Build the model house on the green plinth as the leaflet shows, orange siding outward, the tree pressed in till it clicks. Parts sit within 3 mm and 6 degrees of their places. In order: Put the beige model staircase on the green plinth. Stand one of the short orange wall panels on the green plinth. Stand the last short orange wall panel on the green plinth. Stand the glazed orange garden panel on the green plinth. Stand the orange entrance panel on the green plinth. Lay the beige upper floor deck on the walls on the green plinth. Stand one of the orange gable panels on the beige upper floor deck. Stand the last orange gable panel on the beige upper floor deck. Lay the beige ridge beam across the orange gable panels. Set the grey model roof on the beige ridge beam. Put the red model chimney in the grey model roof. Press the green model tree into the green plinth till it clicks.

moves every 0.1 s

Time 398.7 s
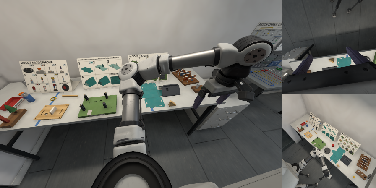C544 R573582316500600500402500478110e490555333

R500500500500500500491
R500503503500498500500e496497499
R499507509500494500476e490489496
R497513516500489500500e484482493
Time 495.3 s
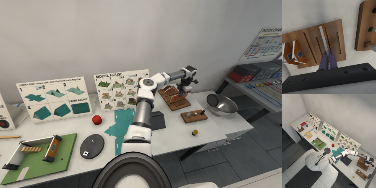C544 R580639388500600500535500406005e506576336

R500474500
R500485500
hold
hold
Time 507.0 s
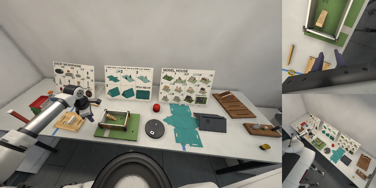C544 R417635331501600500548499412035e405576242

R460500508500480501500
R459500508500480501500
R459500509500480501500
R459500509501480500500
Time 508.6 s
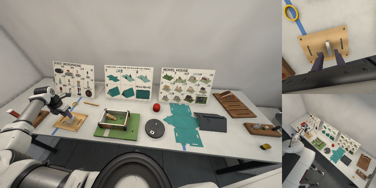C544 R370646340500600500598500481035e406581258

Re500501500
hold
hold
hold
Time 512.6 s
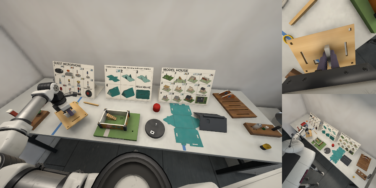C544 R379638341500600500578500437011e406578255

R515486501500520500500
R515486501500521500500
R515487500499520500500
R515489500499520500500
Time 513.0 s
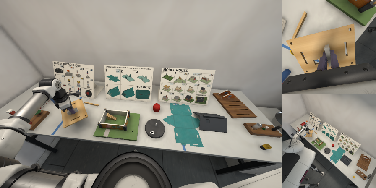C544 R385633341500600499556500417011e406575254

R516491500500520500500
R517492500500520500500
R518494500500520499500
R519496501500520499500
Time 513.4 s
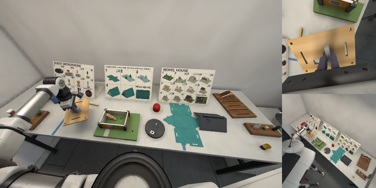C544 R392630341500600500531500405011e406573252

R520497501500520500500
R520498501500520500500
R520499500500520500500
R520499500500520500500
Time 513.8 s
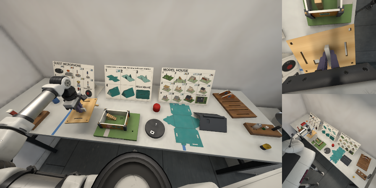C544 R400630342500600500503500400011e406573252

R520499501500520500500
R520499501500520500500
R520499501500520499500
R520499500500520499500
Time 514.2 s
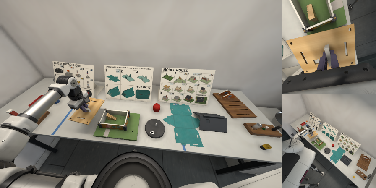C544 R408629342500600500474500403011e406573252

R520499500500520500500e500504503
R520499500500520500500
R521499501500520500500
R520498501500520500500
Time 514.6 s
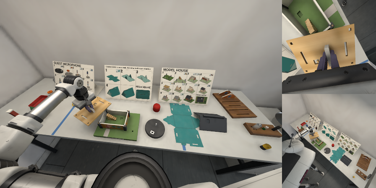C544 R417629342500600500448500415011e406574253

R520498501500520500500
R520499500500520500500
R520499500500520500500
R520499500500520500500
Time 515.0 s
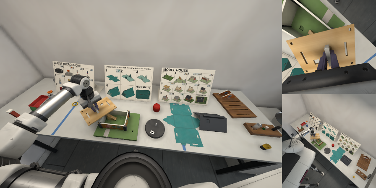C544 R425629343499600500426500433011e406574254

R520499501500521499500
R520499501500521499500
R520499500500520500500
R520499500500520500500
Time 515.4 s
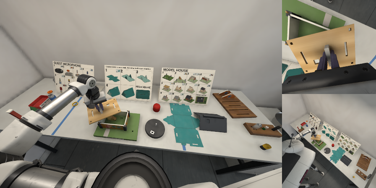C544 R433628343500600500410500456011e406574256

R520499500500520500500
R520499501500520500500
R520499501500520500500
R520498500500520500500
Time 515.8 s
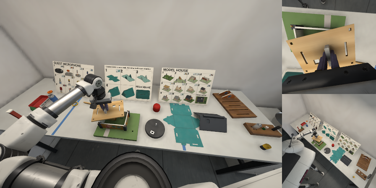C544 R441628343500600500401500484011e406574259

R520499500500520500500
R518501500500519500500
R515505501500516500500
R510512501500509499500
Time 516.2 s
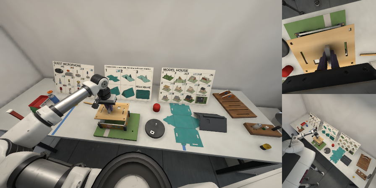C544 R448629343500600500400500509011e407574263

R505518500
R501514499500501500500
R500506500
R500500500500500500500
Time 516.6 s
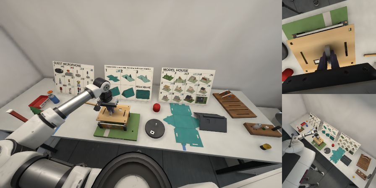C544 R449634343500600500401500510011e407577263

hold
hold
hold
R500502492
R499505486
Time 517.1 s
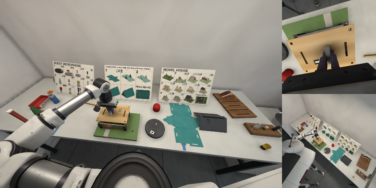C544 R449635341500600500400500510011e407577262

R499507486
R499507491
R500507496
R500506499e500507499
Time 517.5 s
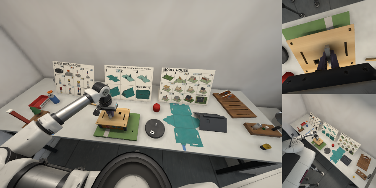C544 R448637338500600500400500510011e406578258

R500506500
R500505500
R500503500
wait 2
R500501500500500500515
R500501500500500500512
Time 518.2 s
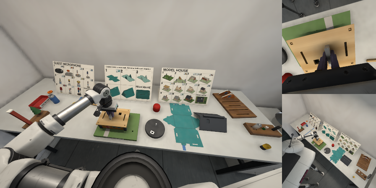C544 R448639338500600500400500510011e406580259

hold
hold
hold
hold
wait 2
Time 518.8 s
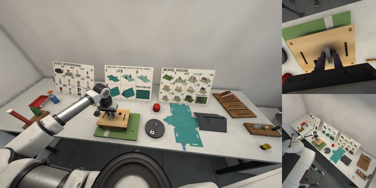C544 R448640338500600500400500510023e406580259

R500489500
R500478500
R500467500
R500463500
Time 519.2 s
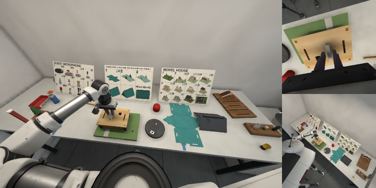C544 R448632338500600500400500510023e406576259

R499466500
R500474500
R500486500
hold
